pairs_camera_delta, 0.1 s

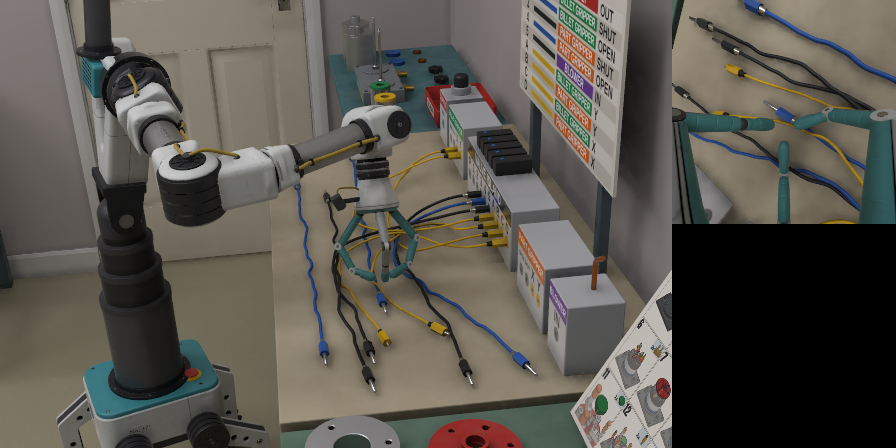R 87 120 1666, 10 99 9, -8 -8 99, 29, tips 0 -21 168, 19 11 168, -18 10 167. Base. Camera 877, -6 -89 -45

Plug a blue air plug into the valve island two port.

position x=-2 y=+25 z=-9 rotation rx=+4.0 ry=-1.7 rz=-0.5 grip=-10 thumb thumb_x=+0 thumb_y=+6 thumb_z=-3 index index_x=-7 index_y=-4 index_z=-3 middle middle_x=+7 middle_y=-4 middle_z=-3 | base forward=+0 left=+0 turn_left=+0.0
